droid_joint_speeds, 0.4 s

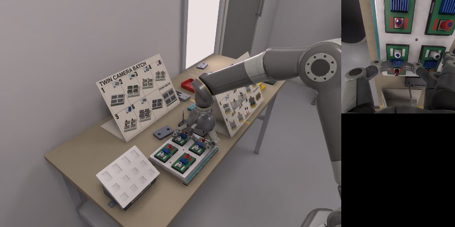R joints 18 29 14 98 -25 63 -26, 613 -72 52, 0 0 -100, 99 14 0, 22, tips 0 -26 158, 30 115 164, 0 19 160, -30 115 165. Torso joints 624. Base. Camera 166 517 739, 59 -55 -59, -68 -73 0

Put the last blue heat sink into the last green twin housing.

[0.00, 0.00, 0.00, 0.00, 0.00, 0.01, 0.00, 0.84, 0.000, -0.010, 0.003, 0.000, 0.000, 0.000, 0.000, 0.014, 0.003, 0.000, 0.000, 0.000, 0.000, 0.000, 0.000, 0.000]
